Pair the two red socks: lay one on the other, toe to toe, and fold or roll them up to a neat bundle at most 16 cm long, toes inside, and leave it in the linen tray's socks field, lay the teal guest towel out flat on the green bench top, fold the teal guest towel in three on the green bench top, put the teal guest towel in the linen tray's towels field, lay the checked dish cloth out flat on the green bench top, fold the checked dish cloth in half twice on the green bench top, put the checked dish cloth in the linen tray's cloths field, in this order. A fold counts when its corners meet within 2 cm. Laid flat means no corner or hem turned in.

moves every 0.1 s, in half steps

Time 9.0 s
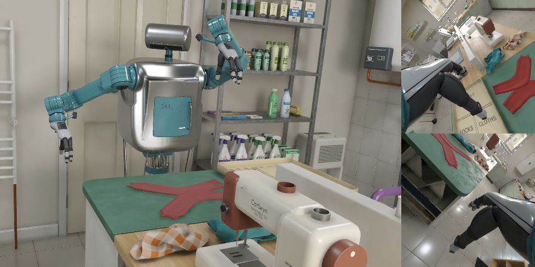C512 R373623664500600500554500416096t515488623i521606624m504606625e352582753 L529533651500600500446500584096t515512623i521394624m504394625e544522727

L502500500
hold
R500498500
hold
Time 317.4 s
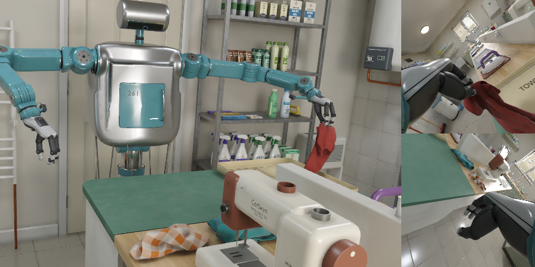C512 R382603586500600500584500446035t515522624i521572626m504572626e317531649 L639575684519591464457541581000t515465625i522449626m502451625e563532761

hold
hold
hold
hold
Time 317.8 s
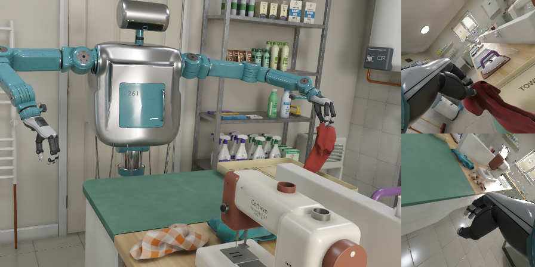C512 R382603586500600500584500446035t515522624i521572626m504572626e317531649 L639575684519591464457541581000t515465625i522449626m502451625e563532761

hold
hold
hold
hold
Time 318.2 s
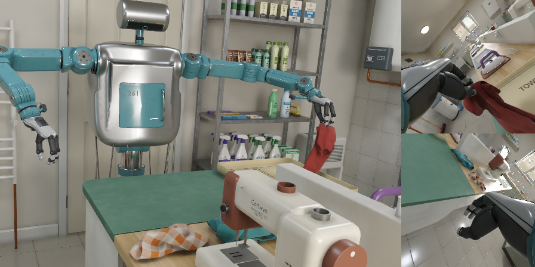C512 R382603586500600500584500446035t515522624i521572626m504572626e317531649 L639575684519591464457541581000t515465625i522449626m502451625e563532761

hold
hold
hold
hold
